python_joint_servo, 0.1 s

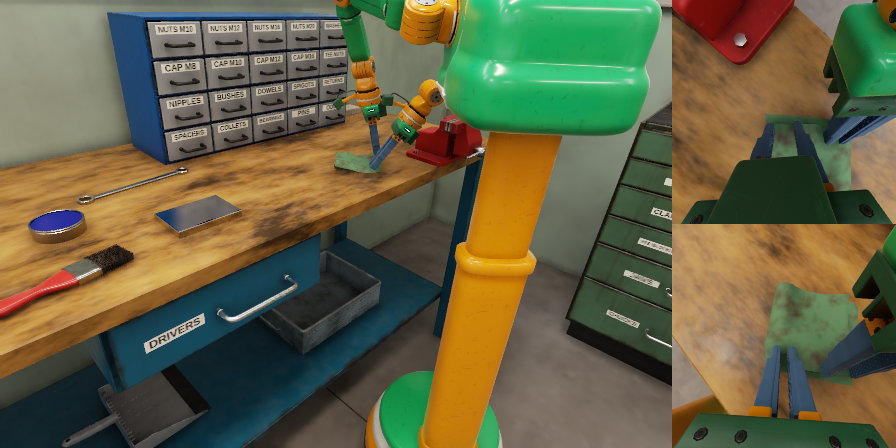R joints 62 -20 -110 72 -123 40 17, 236 231 900, 2 55 -83, 100 -3 0, 8. L joints -63 140 8 109 128 -17 -69, 308 218 909, 0 -23 -97, -100 -2 0, 26. Torso joints 899. Camera -830 361 1293, 88 -3 -48, -1 -100 4
right.servo_j([1.081, -0.345, -1.926, 1.249, -2.140, 0.704, 0.293])
right.gripper.move(0.008)
left.servo_j([-1.104, 2.441, 0.148, 1.902, 2.235, -0.297, -1.212])
left.gripper.move(0.026)
torso.move(0.899)

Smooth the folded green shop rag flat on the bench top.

right.servo_j([1.077, -0.351, -1.930, 1.237, -2.138, 0.703, 0.289])
right.gripper.move(0.009)
left.servo_j([-1.042, 2.409, 0.133, 1.890, 2.224, -0.376, -1.242])
left.gripper.move(0.040)
